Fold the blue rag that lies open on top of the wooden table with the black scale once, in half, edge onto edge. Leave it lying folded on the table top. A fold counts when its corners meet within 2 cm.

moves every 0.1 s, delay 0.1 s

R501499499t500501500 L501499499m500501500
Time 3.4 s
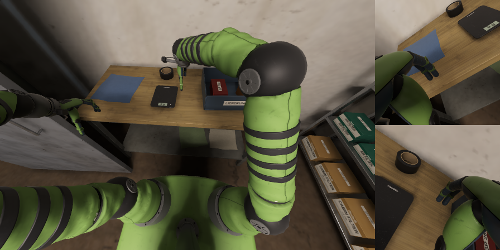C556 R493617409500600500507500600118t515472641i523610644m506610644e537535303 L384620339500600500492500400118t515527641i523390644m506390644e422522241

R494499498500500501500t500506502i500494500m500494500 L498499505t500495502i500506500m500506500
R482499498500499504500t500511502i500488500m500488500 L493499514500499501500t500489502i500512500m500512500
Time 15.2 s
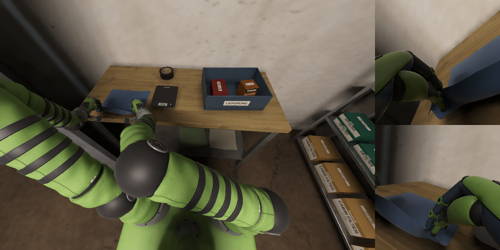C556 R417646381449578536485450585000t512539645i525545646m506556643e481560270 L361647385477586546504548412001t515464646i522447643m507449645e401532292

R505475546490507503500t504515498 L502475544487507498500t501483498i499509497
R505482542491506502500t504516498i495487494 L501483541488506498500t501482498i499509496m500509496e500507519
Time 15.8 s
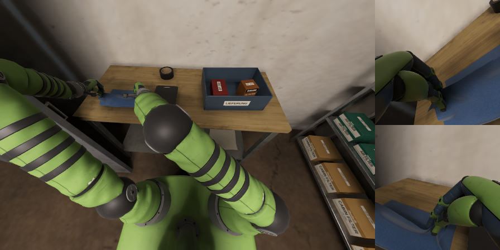C556 R419637400449581529496464593000t511540645i523545646m506555643e491556288 L362638404485594529494529404000t515463646i522448643m507448645e402534297

L501498499t502477496i498511495
Lt502476496m500511495
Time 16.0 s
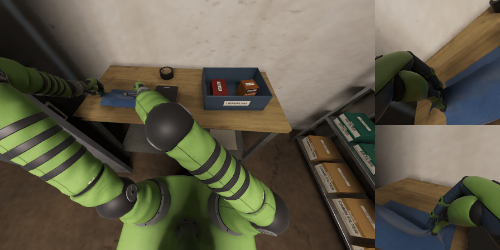C556 R419637401449581528496465593000t511541645i523545646m506555643e491556288 L362638404485594529494528404000t515463646i523448643m506448645e402534297

Lt502475495i498512494m500512494
Lt502474495i498513494
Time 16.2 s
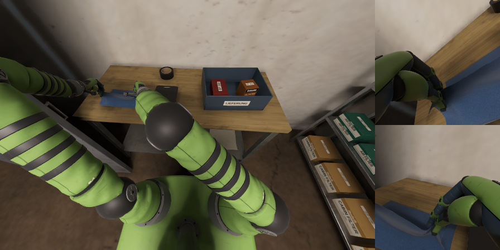C556 R419637401449581528496465593000t511541645i523545646m506555643e491556289 L362638404485594529494529404000t515463646i522448643m506448645e402534297

Lt502473495
Lt502471495i497514494m499513494
Lt502470494i497515493
R502499505499501501500 L501499504498500500500t502469494m499514493
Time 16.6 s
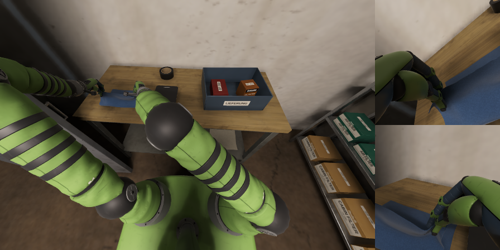C556 R419637401449581529496465593000t511541645i523545646m506555643e491556289 L362638404485594529494529404000t515462646i522448643m507448645e402534297

R503500519496502502500 L502500518495501500500t502468493i498516493e508508523
R505502536493504503500 L503503535491503499500e520515545
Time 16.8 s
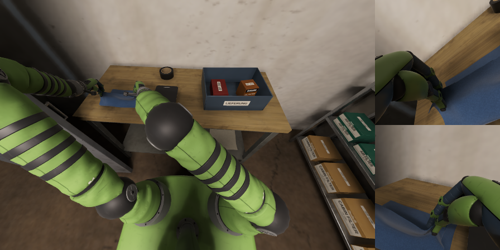C556 R419637401449581528496465594000t511541645i523545646m506555643e491556289 L362638404485595529494528404000t515462645i522448643m507448645e402534297

R506507551490505504500i496485492 L504508549487504499500t503466493i497517492m498515493e532525567
R507513559488506505500t505522496i495483491m500495497 L505513556485505499500t502465492
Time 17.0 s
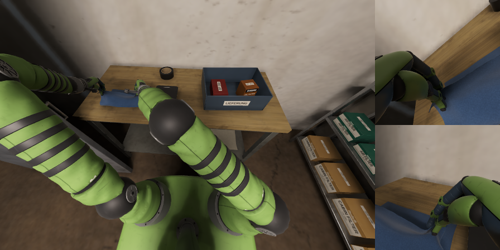C556 R420637408448581526499469595000t511541645i523545646m506555643e494560299 L363639411486596524492523403000t516462646i523449643m507448645e407538309

R508520560487506506500t506526495i495481490m500494497 L506519557483505500500t503464491i497518491m499516492
R508525556488506506500t506529494i495479489m499493497 L506525552484504500500t503464491
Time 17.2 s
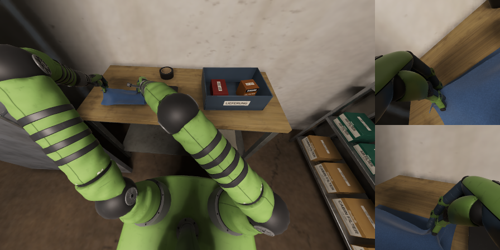C556 R420640418447582522503476597000t510541645i521545646m506555643e497566309 L363641420487598515489514402000t515461646i521448643m505448646e413545322

R507529546489505505500t508533492i497476486m499492496 L506529542485503500500t503463491i497519491
R505530534491504504500t508534492i496475486m500491496 L505529531488503500500t502462490i495520490m499518491
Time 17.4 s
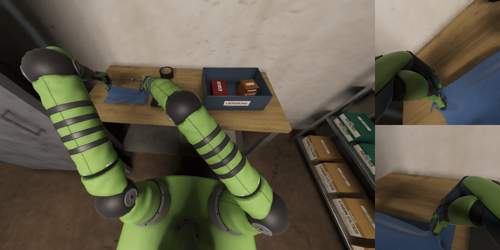C556 R421643425445582519507482598000t509541644i520545646m506555643e499570313 L364644426488599508487506401000t516461645i524449643m507448646e415550328

R503526522493503504500t509534491m500489495 L503525521491502500500t502462490
R503520513495503503500t509534491 L501519513494502500500
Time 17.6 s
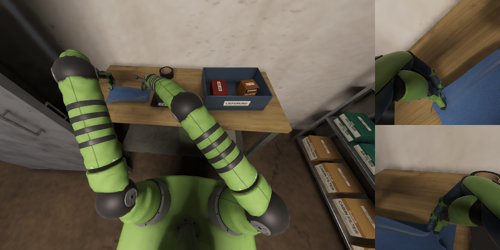C556 R418645432444581515510489599000t509545644i522540643m506556643e496576321 L361647433488599499485497401000t516460645i523449643m508447646e414557339

R502511506t509534490 Lt502462490
Lm497519490
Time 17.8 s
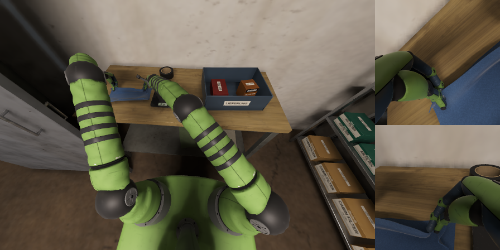C556 R418648434443581513511492599000t509545644i522538643m506556644e497578323 L361649434488599496484494401000t516460645i524449643m508447647e414560340

R502501499 L501500499
L501499499
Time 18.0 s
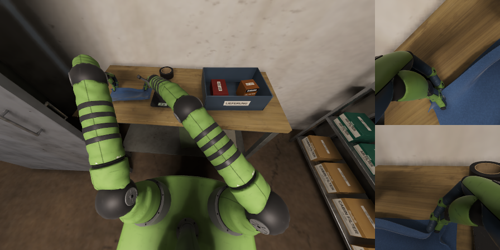C556 R418649435442581513512493599000t508546643i522538643m506557644e497580323 L361650435488599495483493402000t516460645i524449643m508447647e414562341

Lt502462490
Li494521490
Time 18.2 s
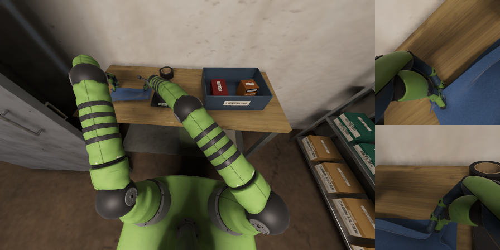C556 R422654435442581513512493599000t508546643i522538642m506557644e501584324 L365655435488599495484493402000t516460645i524449643m506449646e418566342

R502499499
R503499501 L501499499
